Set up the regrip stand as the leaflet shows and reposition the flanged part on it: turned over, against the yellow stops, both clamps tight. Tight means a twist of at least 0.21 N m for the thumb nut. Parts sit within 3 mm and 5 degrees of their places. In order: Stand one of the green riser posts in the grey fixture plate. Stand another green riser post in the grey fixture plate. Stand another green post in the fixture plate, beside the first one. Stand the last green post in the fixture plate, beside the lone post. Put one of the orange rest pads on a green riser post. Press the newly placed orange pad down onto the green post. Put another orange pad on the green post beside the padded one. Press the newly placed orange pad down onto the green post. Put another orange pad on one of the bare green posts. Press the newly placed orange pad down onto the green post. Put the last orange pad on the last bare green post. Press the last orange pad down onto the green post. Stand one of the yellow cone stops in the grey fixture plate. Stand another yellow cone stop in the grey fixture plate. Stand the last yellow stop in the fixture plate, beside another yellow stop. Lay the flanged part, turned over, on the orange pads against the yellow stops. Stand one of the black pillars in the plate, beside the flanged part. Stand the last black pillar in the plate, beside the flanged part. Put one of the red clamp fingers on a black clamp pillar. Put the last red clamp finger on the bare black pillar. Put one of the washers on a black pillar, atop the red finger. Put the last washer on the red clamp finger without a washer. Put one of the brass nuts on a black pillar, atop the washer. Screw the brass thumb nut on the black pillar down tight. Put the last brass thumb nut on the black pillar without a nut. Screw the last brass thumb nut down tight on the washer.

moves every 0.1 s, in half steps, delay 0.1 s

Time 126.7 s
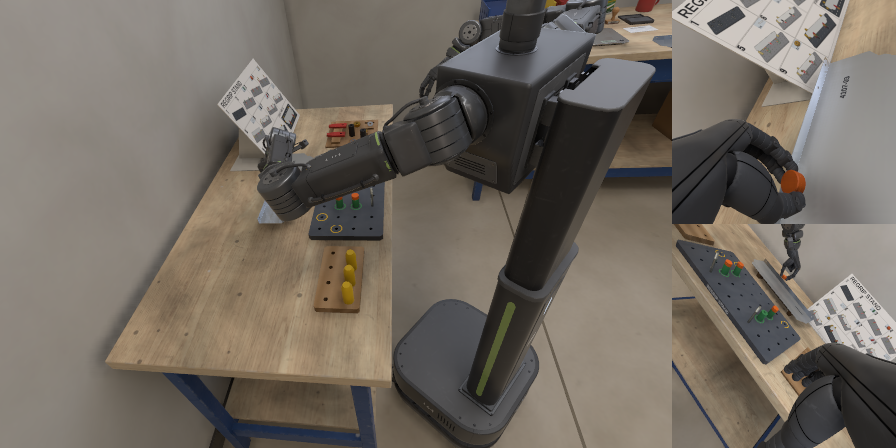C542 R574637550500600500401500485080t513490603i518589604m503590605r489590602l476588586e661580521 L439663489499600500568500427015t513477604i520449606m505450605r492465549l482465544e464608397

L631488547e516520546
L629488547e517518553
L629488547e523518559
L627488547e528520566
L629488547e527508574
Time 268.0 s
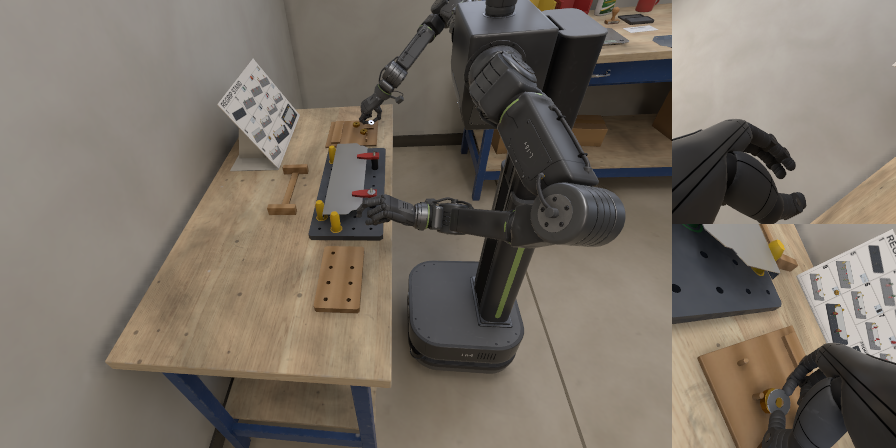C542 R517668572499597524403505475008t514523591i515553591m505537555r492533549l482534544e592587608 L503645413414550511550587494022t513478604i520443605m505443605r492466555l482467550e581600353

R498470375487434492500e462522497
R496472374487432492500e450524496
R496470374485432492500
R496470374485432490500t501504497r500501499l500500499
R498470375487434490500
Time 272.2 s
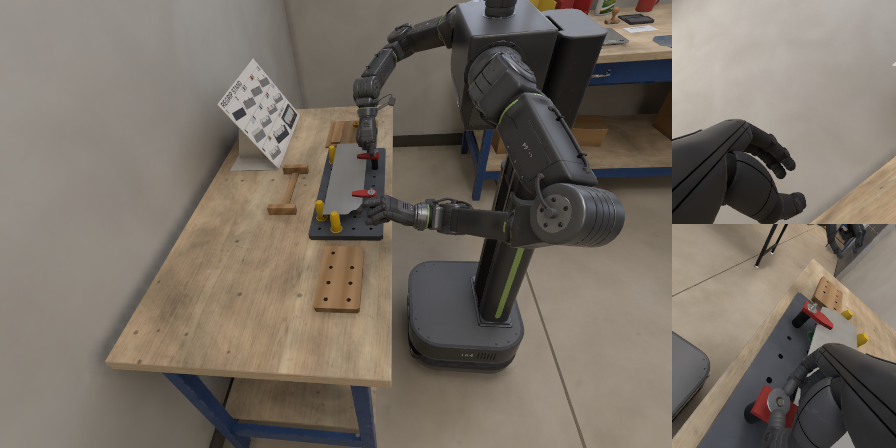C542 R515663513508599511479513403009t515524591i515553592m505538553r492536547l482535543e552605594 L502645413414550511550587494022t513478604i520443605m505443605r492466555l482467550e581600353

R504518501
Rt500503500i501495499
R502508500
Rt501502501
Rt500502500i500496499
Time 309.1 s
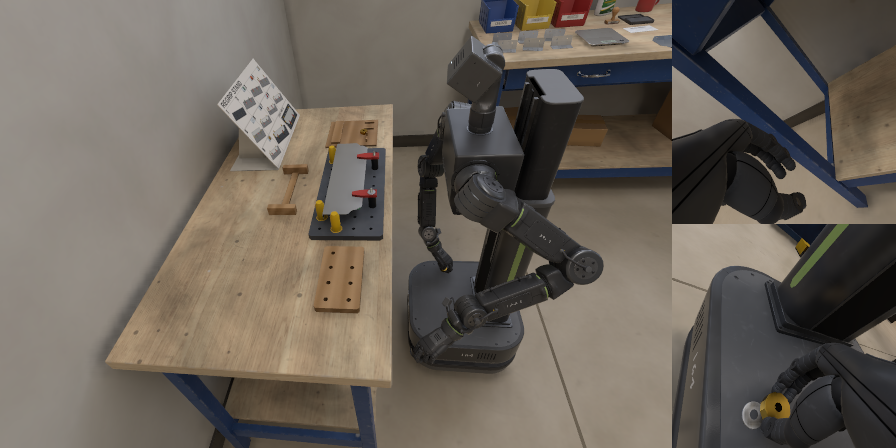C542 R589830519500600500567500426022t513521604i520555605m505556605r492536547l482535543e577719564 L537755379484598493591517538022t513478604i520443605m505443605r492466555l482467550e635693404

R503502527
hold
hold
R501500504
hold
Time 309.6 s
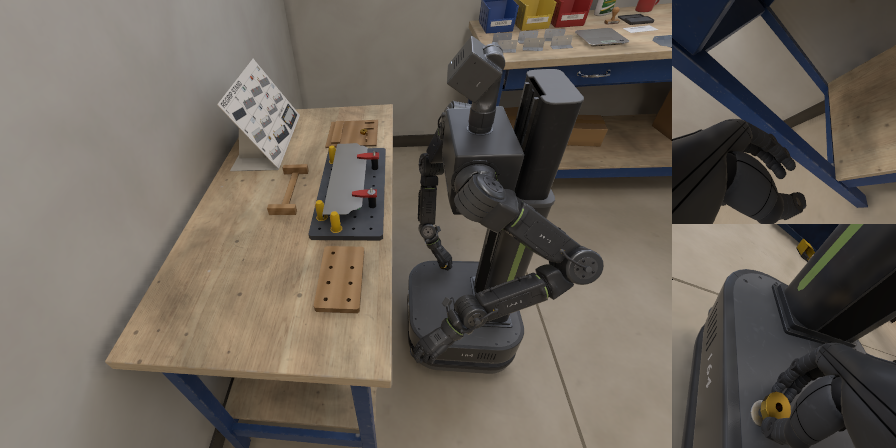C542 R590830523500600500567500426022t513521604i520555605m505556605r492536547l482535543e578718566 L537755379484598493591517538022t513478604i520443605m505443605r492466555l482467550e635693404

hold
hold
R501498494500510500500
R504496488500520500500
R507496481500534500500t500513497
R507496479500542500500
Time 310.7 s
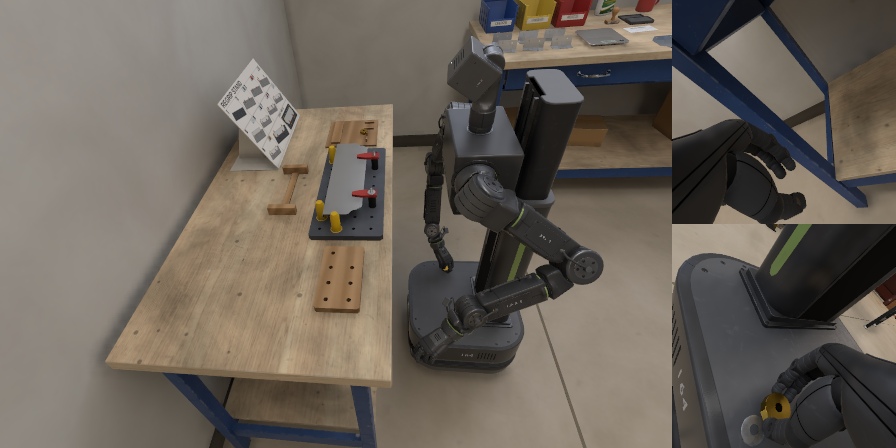C542 R591830519501600501545500411022t513521604i520555605m505556605r492536547l482535543e584718567 L537755379484598493591517538022t513478604i520443605m505443605r492466555l482467550e635693404

hold
hold
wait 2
R498500500
hold
hold
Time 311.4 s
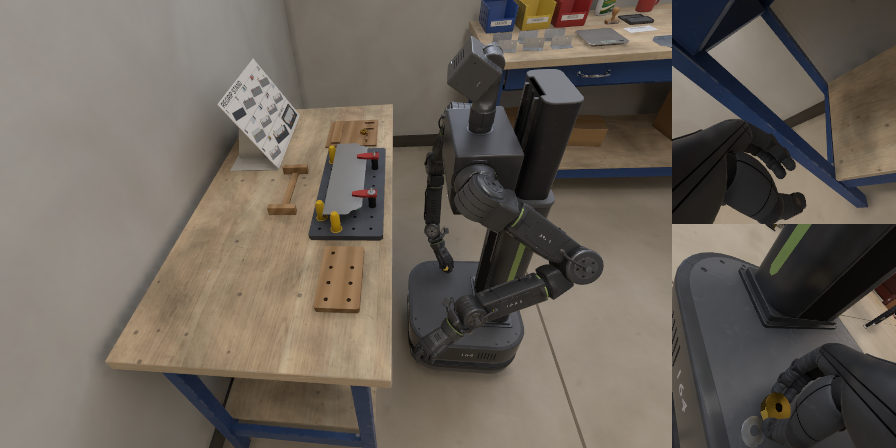C542 R591830519500600501545500411022t512521604i520555605m505556605r492536547l482535543e584719567 L537755379484598493591517538022t513478604i520443605m505443605r492466555l482467550e635693404

R499502504
R499502506
R499502510
R498500512
R498500514
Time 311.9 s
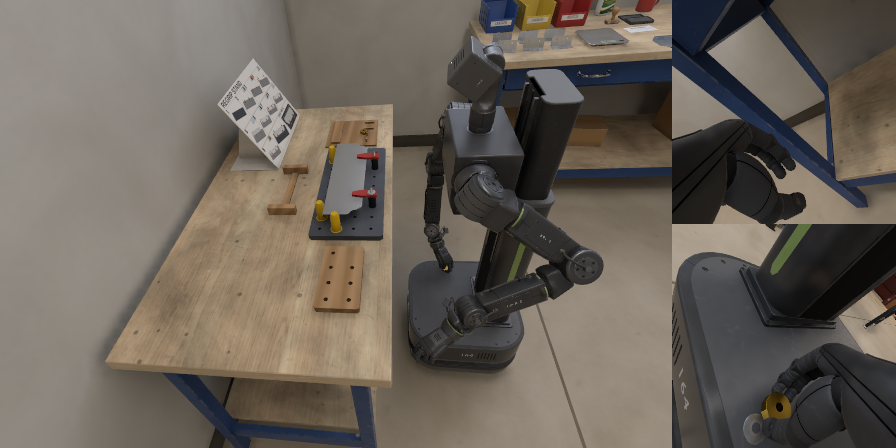C542 R591830520500600501545500411022t512522604i520555605m505556605r492536547l482535543e584719567 L537755379484598493591517538022t513478604i520443605m505443605r492466555l482467550e635693404

R498500514
R498502516
R498502518
R496500518
R496500518
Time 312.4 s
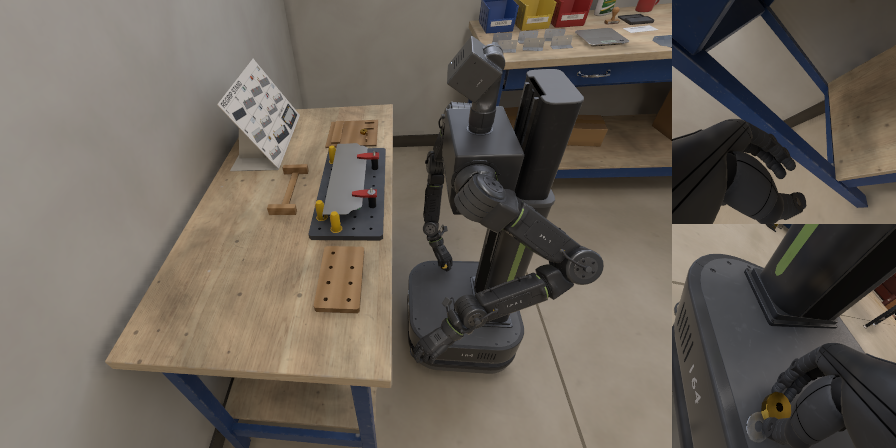C542 R591830523500600501545500411021t512522604i520555605m505557605r492536547l482535543e585718568 L537755379484598493591517538022t513478604i520443605m505443605r492466555l482467550e635693404

R496500514
hold
hold
hold
hold
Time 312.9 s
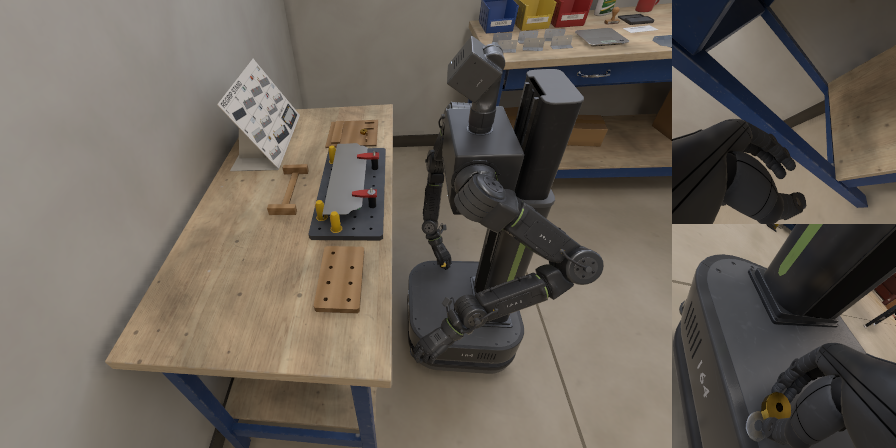C542 R590830525500600501545500411022t512522604i520555605m505557605r492536547l482535543e585718569 L537755379484598493591517538022t513478604i520443605m505443605r492466555l482467550e635693404

hold
R499500506
R498500514
R497502522e499496506
R497502526e501496508
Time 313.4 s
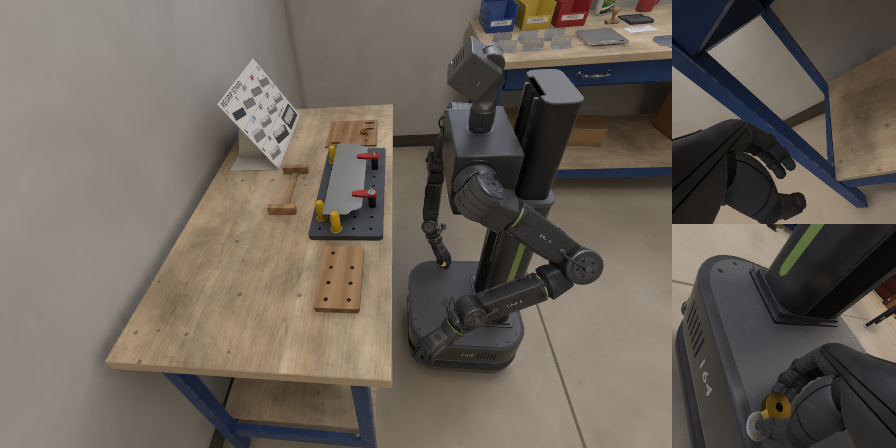C542 R590830526500600501545500411022t512522604i520555605m505557605r492536547l482535543e586717569 L537755379484598493591517538022t513478604i520443605m505443605r492466555l482467550e635693404

R496500530t502512497i499493498e501496508
R496498532e503494510
R497490526e501488520
R500480516e499484526
R499480508e497486524
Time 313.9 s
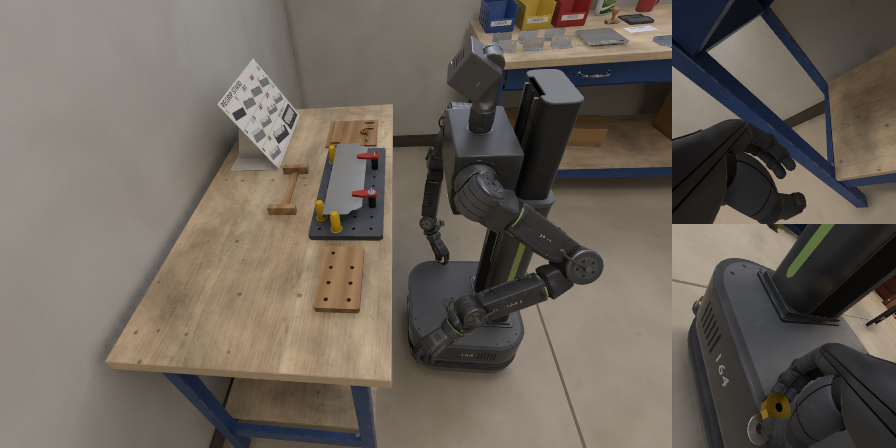C542 R589829532500600501545500411022t513521605i520555605m505556605r492536547l482535543e586716572 L537755379484598493591517538022t513478604i520443605m505443605r492466555l482467550e635693404

Re498490514
hold
hold
hold
R499506492
R500514484
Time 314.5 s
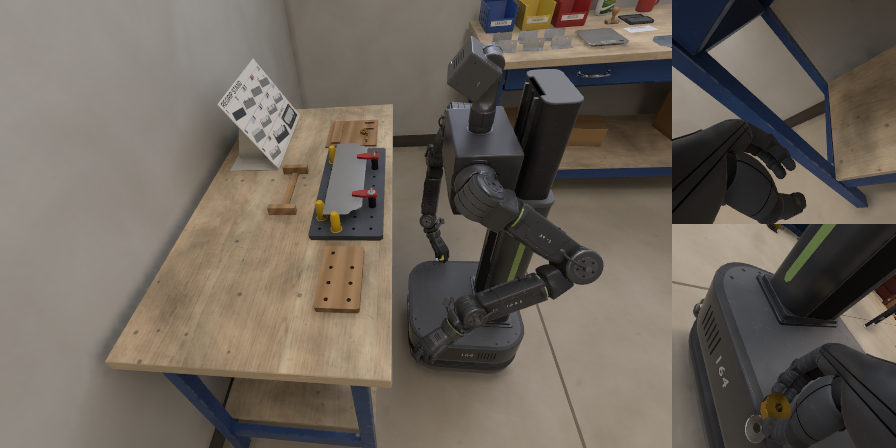C542 R589827532500600501545500411022t513521605i520555605m505556605r492536547l482535543e586714575 L537755379484598493591517538022t513478604i520443605m505443605r492466555l482467550e635693404

R500516484
R499514490
R498510500
hold
R499502506
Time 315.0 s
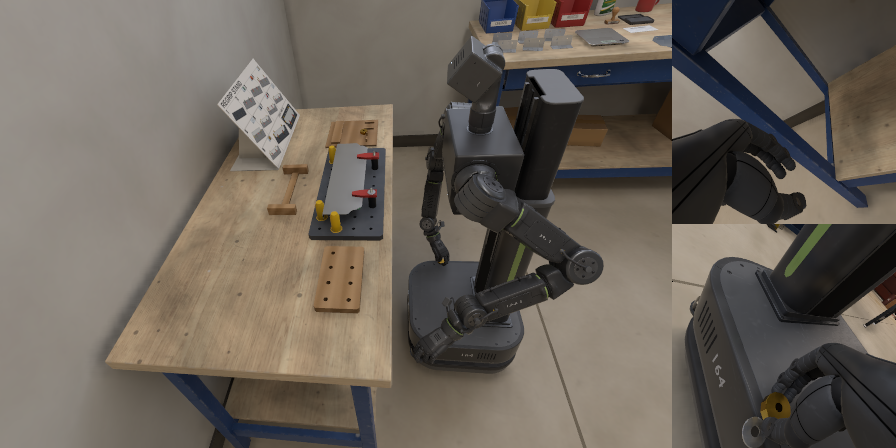C542 R589830530500600501545500411022t513521605i520555605m505556605r492536547l482535543e586717571 L537755379484598493591517538022t513478604i520443605m505443605r492466555l482467550e635693404

R499500510
R498500516
R495500520
R494500528
R494500533
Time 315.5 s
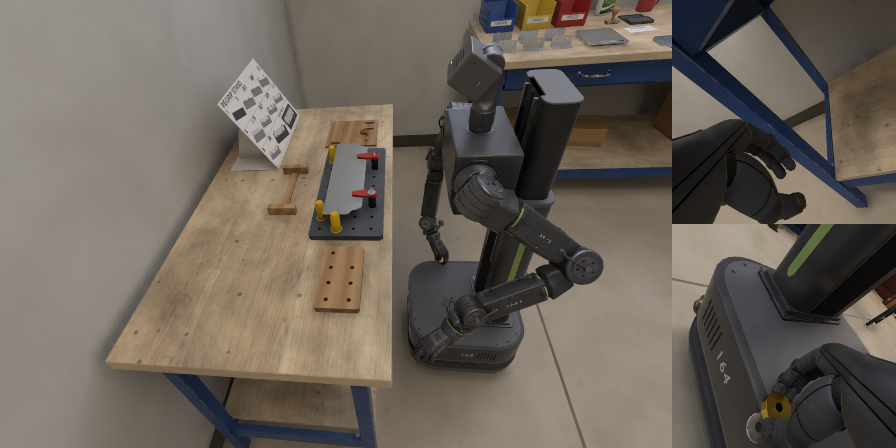C542 R589830532500600501545500411022t513521604i520555605m505556605r492536547l482535543e586716571 L537755379484598493591517538022t513478604i520443605m505443605r492466555l482467550e635693404

R492502543
R492500549
R492492545
R494484533
R496484518
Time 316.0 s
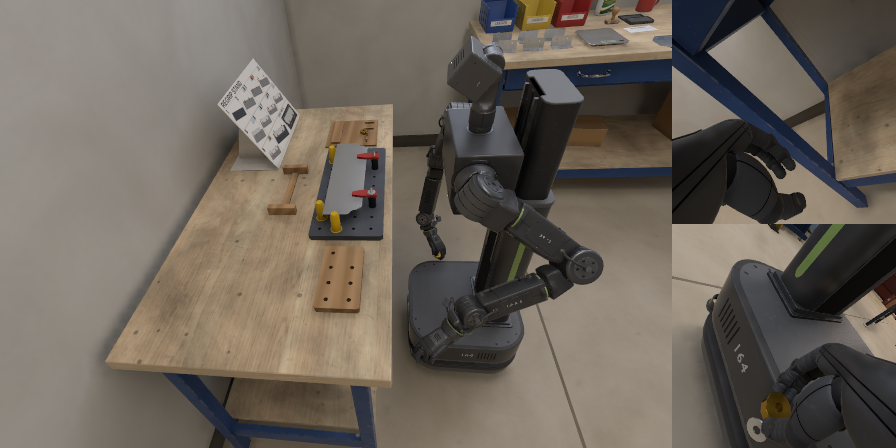C542 R587830541501600501545500411022t513521605i520555605m505556605r492536547l482535543e587715573 L537755379484598493591517538022t513478604i520443605m505443605r492466555l482467550e635693404

hold
hold
hold
hold
R500498500
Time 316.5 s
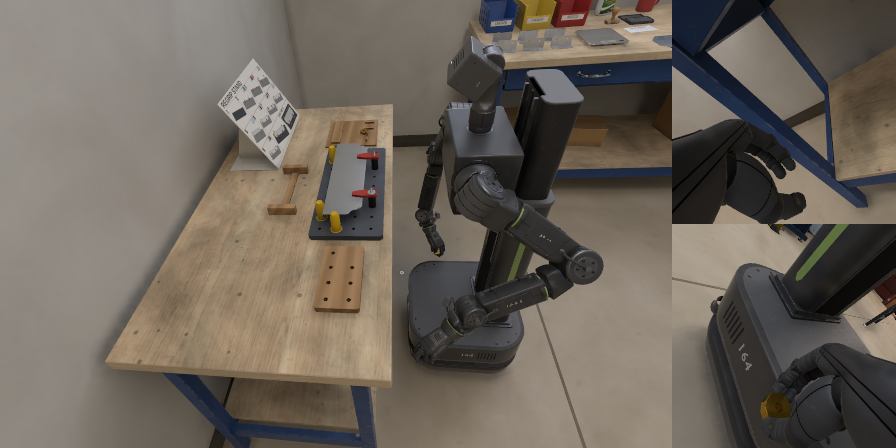C542 R587828543500600501545500411022t513521605i520555605m505556605r492536547l482535543e587713576 L537755379484598493591517538022t513478604i520443605m505443605r492466555l482467550e635693404

hold
hold
hold
hold
R498496500e494494501 L500496500
R500488500e494486501 L500488500e500488500
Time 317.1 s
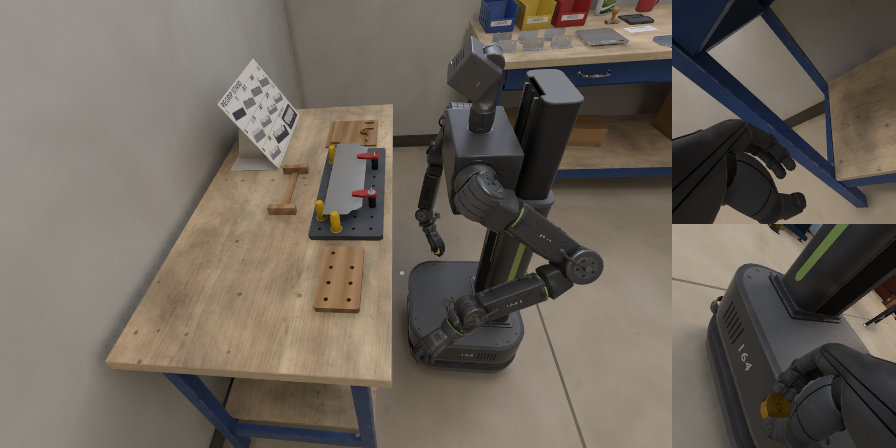C542 R587828543500600501545500411022t513521605i520555605m505556605r492536547l482535543e587713576 L537755379484598493591517538022t513478604i520443605m505443605r492466555l482467550e635693404

R500476500e496476501 L500478500e500478500
R500466500m500494499e498466500 L500468500e500466500
R500456500e500456500 L500456500e500456500
R500446500e499446504 L500446500e500448500
R500436500e501438510 L500436500e502442498
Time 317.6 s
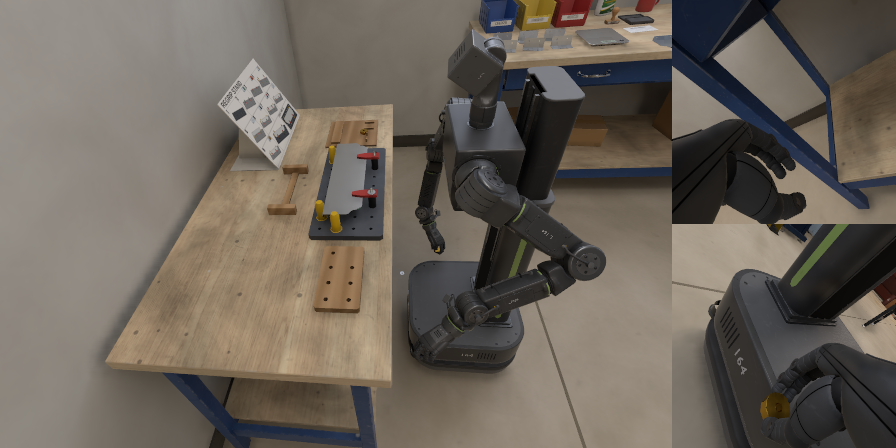C542 R587823543500600501545500411022t513521605i520555605m505556606r492536547l482535543e586708577 L537750379484598493591517538022t513478604i520443605m505443605r492466555l482467550e635688404

R500432500e500436512 L500434500e502440498
R500438500e499440506 L500438500e500442498
R500442498e500444502 L498444500e500446500
R500446500e500446500 L498446500e500446500
R500444500e500446502 L498446500e500446500
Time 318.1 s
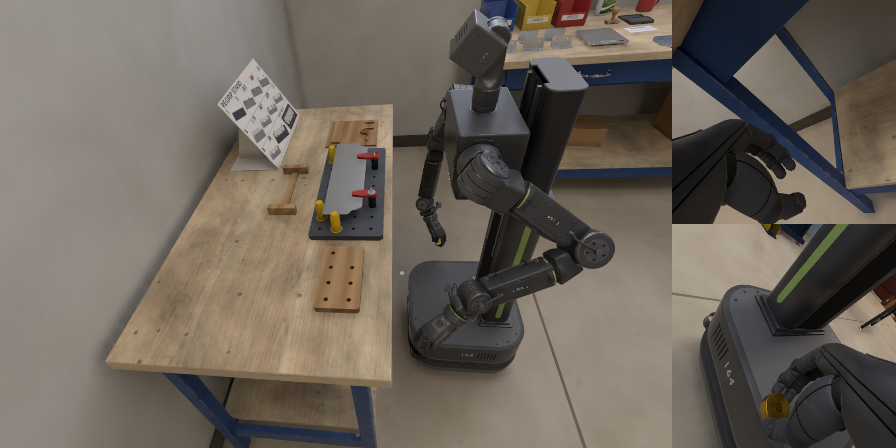C542 R587810543500600501545500411022t513521605i520555605m505556606r492536547l482535543e586696578 L537737379484599493591517538022t513478604i520443605m505443605r492466555l482467550e635676404

R500446500e500446500 L500448500e500446500
R500444500e500446500 L500446500e500446500
R500446500e500446498 L500446500e500446502
R500444500e500444500 L500444500e500444500
R500446500e500446498 L500446500e500444500
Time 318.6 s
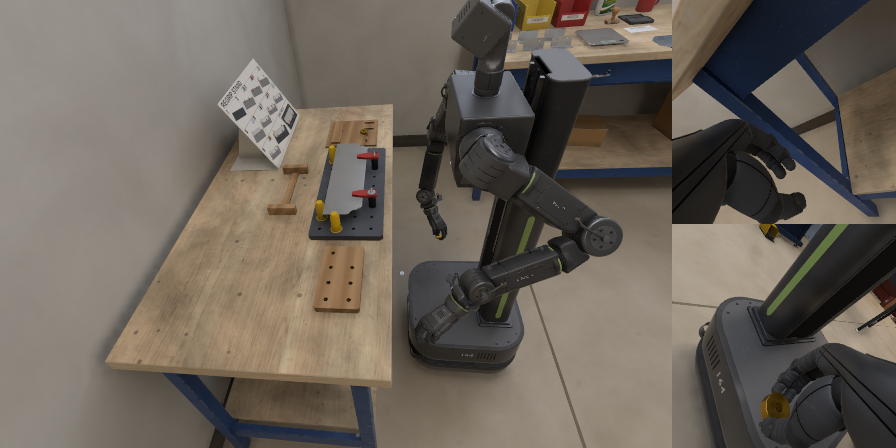C542 R587800543500600501545500411022t513521605i520555605m505556606r492536547l482535543e586685578 L537727379484598493591517537022t513478604i520443605m505443605r492466555l482467550e635665404

R500444500e500444500 L500444500e500444500
R498444500e500446498 L500446500e500446500
R500442500e500444502 L500444498e500444500
R500446500e500446500 L500446498e500446500
R500444500e500446502 L500444500e500446500
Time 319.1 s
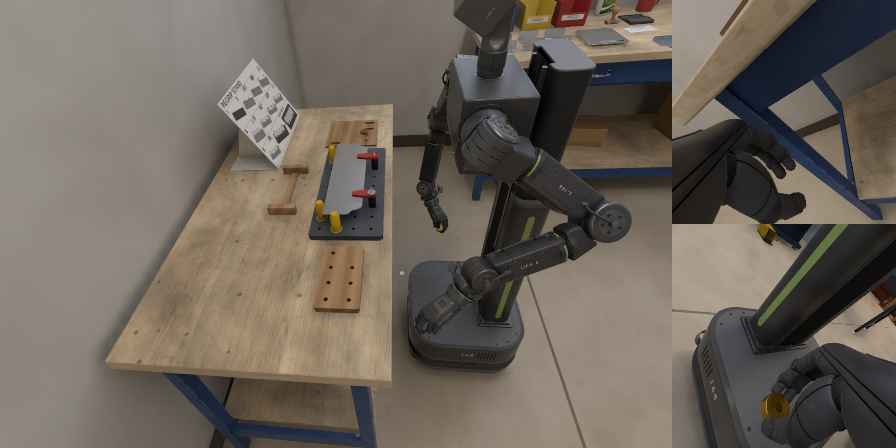C542 R587787543500600501545500411022t513521605i520555605m505556606r492536547l482535543e586673578 L537715379484598493591517538022t513478604i520443605m505443605r492466555l482467550e635653404

R500448500e500448498 L500448500e500448500
R500446500e500446500 L500448500e500446500
R500446498e500446498 L500448500e500446500
R500444500e500444500 L498444500e500444500
R500442500t500513497m500494497e500444500 L498442500e500444500
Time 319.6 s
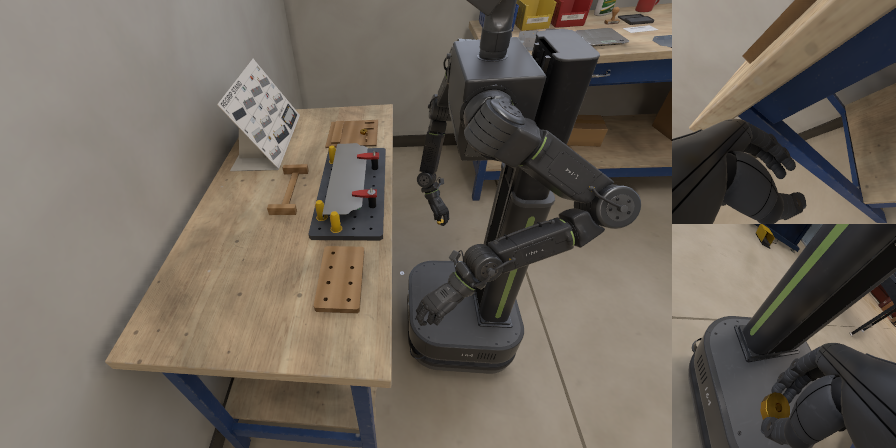C542 R587778543500600501545500411022t513521605i520555605m505556606r492536547l482535543e586662578 L537705379484598493591517538022t513478604i520443605m505443605r492466555l482467550e635642404

R500444500e500444500 L500444500e500444500
R500444500e500444500 L500444500e500444500
R500444500e500446500 L500446500e500444500
R498446500e500446498 L500446500e500446500
R498450500e499450494 L500450500e498448502
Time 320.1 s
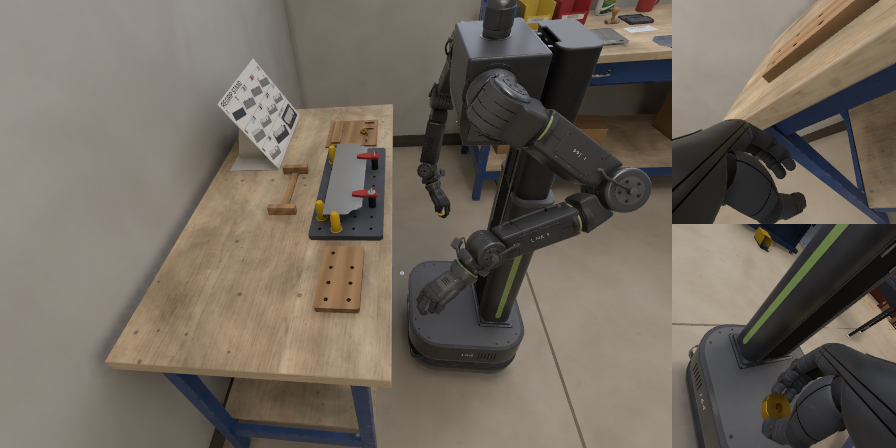C542 R587765543500600501545500411022t512521605i520555605m505556605r492536547l482535543e586651578 L537692379484598493591517538022t513478604i520443605m505443605r492466555l482467550e635631404

R500458500e500456486 L500458498e498452504
R500468500e500466488 L500468498e498462502
R500478498e501478492 L500480500e498476502
Re500490498
hold
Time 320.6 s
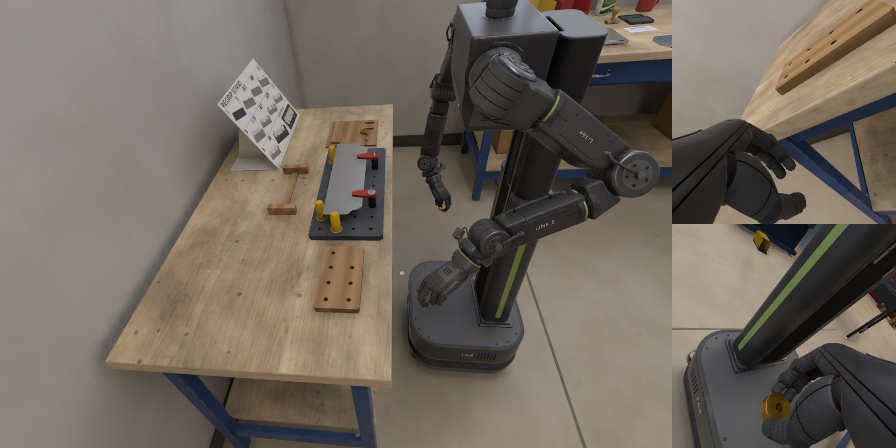C542 R587757543500600501545500411022t512521605i520555605m505556605r492536547l482535543e586642576 L537684379484598493591517537022t513478604i520443605m505443605r492466555l482467550e635622404

R500498500
hold
hold
R500468518
R499436538
R498404558498500502500
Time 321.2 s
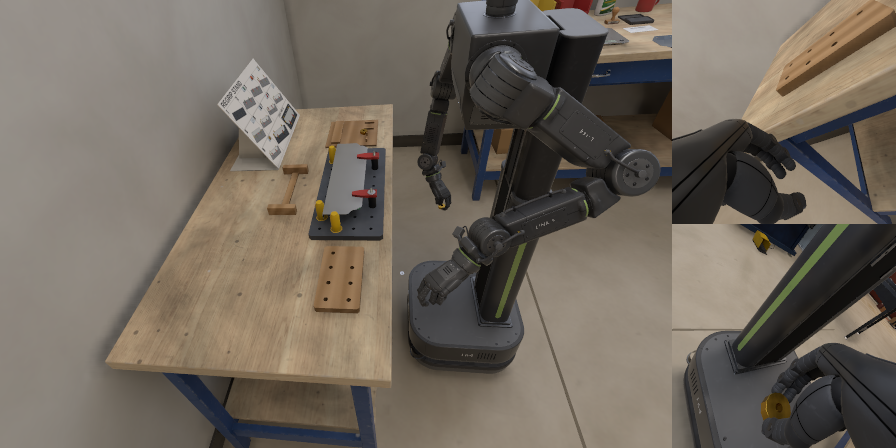C542 R587754544500600501545501411022t512521605i520555605m505556605r492536547l482535543e587641577 L537684379484598493591517538022t513478604i520443605m505443605r492466555l482467550e635622404

R499388568e509398598
R501378573
R499374572
R497372570t502513496
R493370570
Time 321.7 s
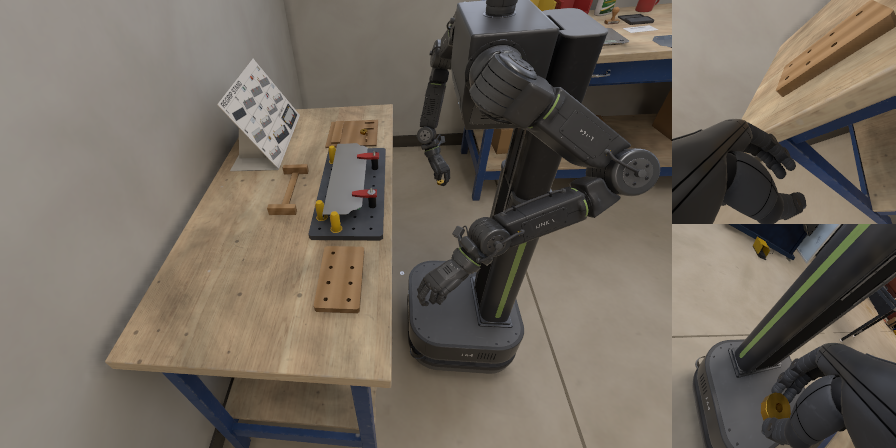C542 R586731558499600500545501411022t512521605i520555605m505556605r492536547l482535543e589621596 L537684379484598493591517537022t513478604i520443605m505443605r492466555l482467550e635621404

R489368567498502500500
R486368565498504500500
R480368560498506500500
R479366556498506500500
R477366555500506500500
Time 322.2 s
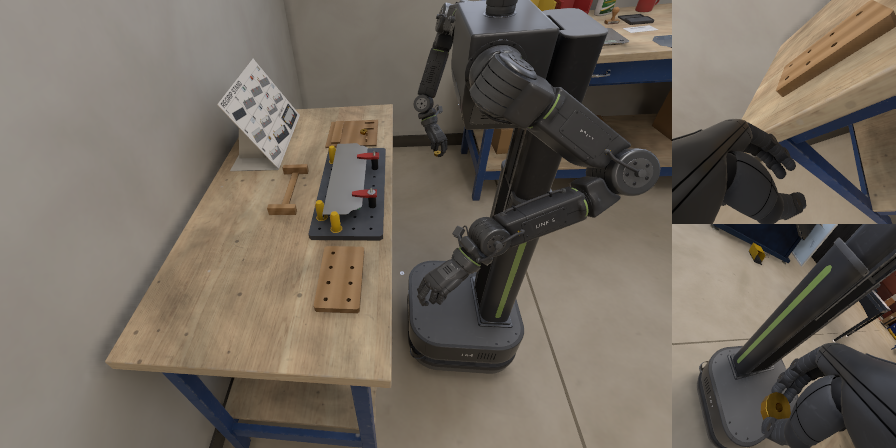C542 R584705572499600500543500410022t513521604i520555605m505556605r492536547l482535543e595596607 L537684379484598493591517537022t513478604i520443605m505443605r492466555l482467550e635621404

R473366555500506500500
R465368554500506498500
R455370551498508498500e538412489
R439378547498512500500e530430488
R424386545498516500500e524452489
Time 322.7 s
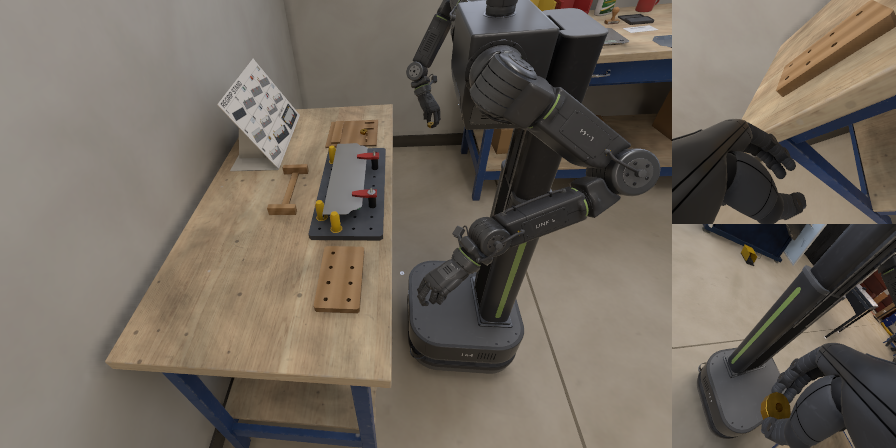C542 R577678583500600500539500408021t513521604i520555605m505556605r492536547l482535543e601572607 L537684379484598493591517538022t513478604i520443605m505443605r492466555l482467550e635622404

R404400538498522500500
R389412534500528500500
R375426528500530500500
R368438523500532500500 L498500498
R362450520500532500500
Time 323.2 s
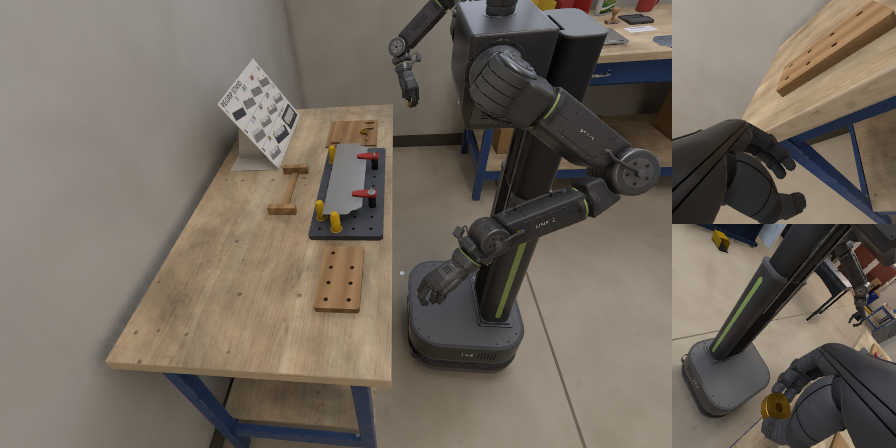C542 R556659591500600500523500403021t513521604i520555605m505556605r492536547l482535543e604567606 L537684379484598493591517538022t513478604i520443605m505443605r492466555l482467550e635621404

R359460516500532502500
R357478514500530502500
R356496509500530502500
R356520503500528502500
R361538500500524500500
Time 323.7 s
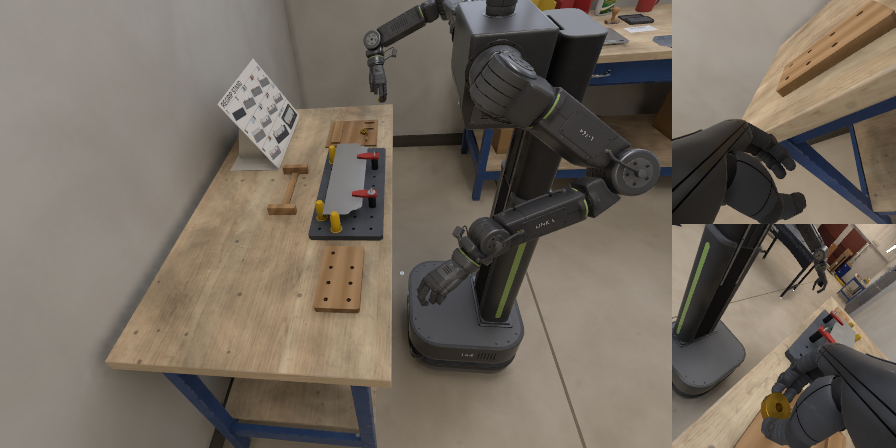C542 R528654594500600499501499400021t513521604i520555605m505556605r492536547l482535543e594581608 L537684379484598493591517537022t513478604i520443605m505443605r492466555l482467550e635621404

R371556497502522500500
R390570496502518500500
R424584494502514502500
R458592495
R484580498
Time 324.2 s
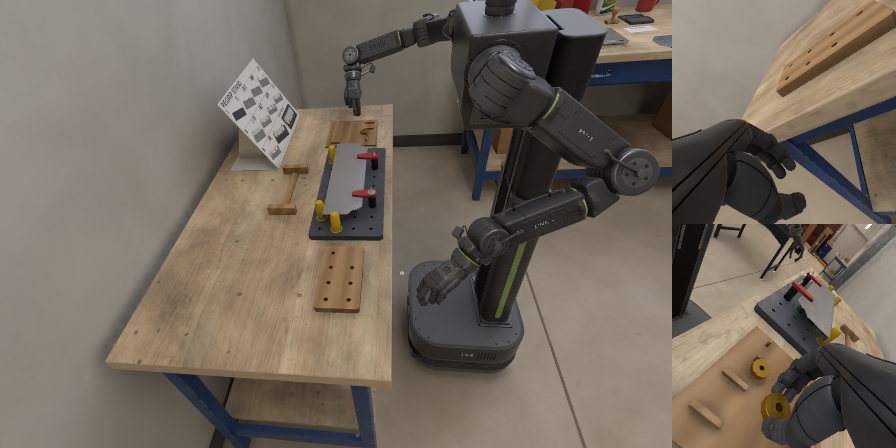C542 R506665594501600499488499401021t513521604i520555605m505556605r492536547l482535543e575601604 L537684379484599493591517537022t513478604i520443605m505443605r492466555l482467550e635621404

R496562498
R502536498
R502518498
hold
hold
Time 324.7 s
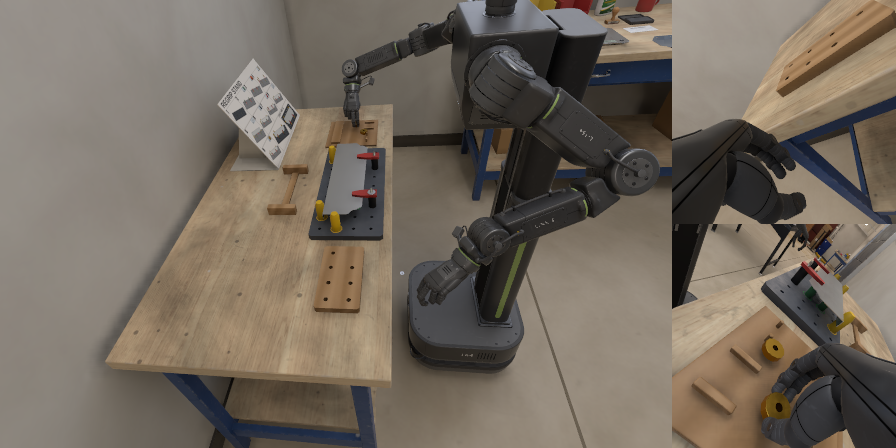C542 R504677594500600499487499401021t513521604i520555605m505556605r492536547l482535543e571607601 L537684379484598493591517537022t513478604i520443605m505443605r492466555l482467550e635621404

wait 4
R502498498
hold
hold
hold
Rt500506499i500497499m500497499
Rt499500500i500499500m500499500
